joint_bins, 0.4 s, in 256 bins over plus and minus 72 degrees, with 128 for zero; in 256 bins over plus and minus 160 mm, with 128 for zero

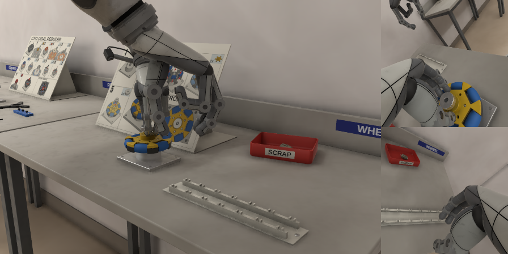R joints 108 54 -111 139 -126 75 -53, 449 -161 968, 0 0 -100, 98 -20 0, 38, tips 14 23 134, 25 78 136, 7 78 135, -11 44 71. L joints 90 65 -112 126 103 -22 -33, 493 150 884, 0 1 -100, 5 100 1, 37, tips 14 -24 134, 26 -77 135, 7 -78 136, -11 -43 71. Torso joints 730. Camera 243 -661 1114, 39 88 -26, 91 -40 0

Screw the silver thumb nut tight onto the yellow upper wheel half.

128 128 128 128 128 128 128 95 128 128 128 128 128 128 128 128 128 128 128 128 105 137 141 136 51 121 211 92 128 128 128 128 128 128 128 128 128 128 128 128 128
